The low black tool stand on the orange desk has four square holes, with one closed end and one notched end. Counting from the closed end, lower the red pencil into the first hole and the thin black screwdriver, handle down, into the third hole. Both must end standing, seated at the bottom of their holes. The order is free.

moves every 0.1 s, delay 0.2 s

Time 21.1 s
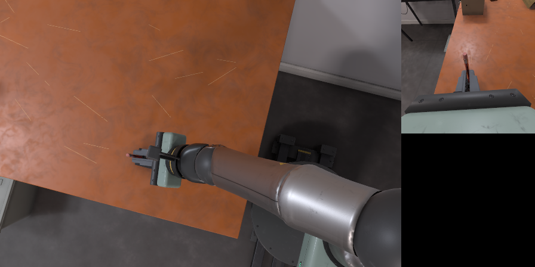C584 R463710258425565509510498599006e552596233

R499506499
R500503500
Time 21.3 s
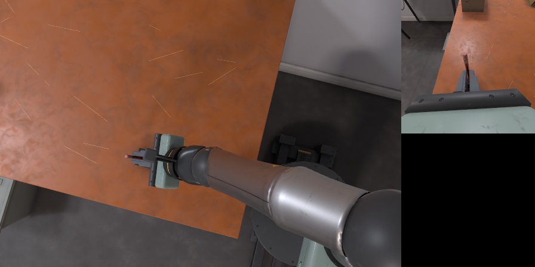C584 R462713257426567510510496599006e550597233

hold
hold
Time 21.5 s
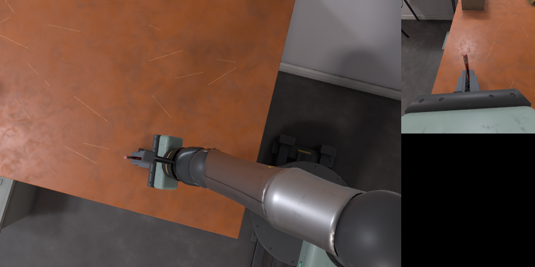C584 R462714257426567510511496599006e549597233

R500500500500500499534
hold
